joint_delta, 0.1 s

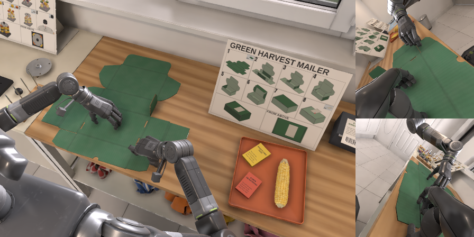R joints 22 37 -37 109 73 -61 -44, 373 -75 764, 5 22 -98, 17 96 22, 31, tips 16 15 107, 16 78 108, 6 44 75, -10 40 66, -21 39 60. L joints 46 35 -49 88 81 -73 -54, 464 120 777, 1 0 -100, -4 100 0, 70, tips 15 -3 124, 21 -88 125, 4 -88 124, -12 -90 122, -28 -91 108. Torso joints 268. Base. Camera -32 -372 1728, 53 20 -83, 32 -95 -3

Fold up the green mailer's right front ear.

R493499505495515510485499t500501500i500500500m500499500r500500500l500500500 L492499497492498505491497t500497500i500499500m500499500r500500500l500500500 B500500500
